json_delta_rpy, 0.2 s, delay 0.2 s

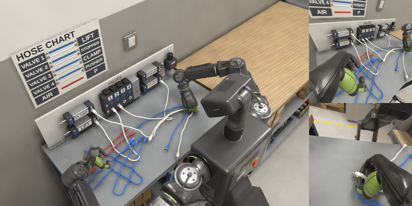R 412 -265 12, -2 -32 -95, -88 45 -14, 2, tips 18 33 107, 19 56 109, 7 44 64, -9 41 57, -21 41 52. L 362 341 182, -17 -65 -74, -97 26 -1, 14, tips 17 -26 107, 17 -68 108, 7 -44 74, -10 -41 66, -21 -39 60. Base. Camera -284 616 1147, 55 -46 -70, -67 -74 -4

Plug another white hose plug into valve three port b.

{"right": {"position": {"x": -0.2, "y": 0.2, "z": 4.5}, "grip": 0.00, "ring": {"ring_x": 0.4, "ring_y": 1.7, "ring_z": -0.7}}}
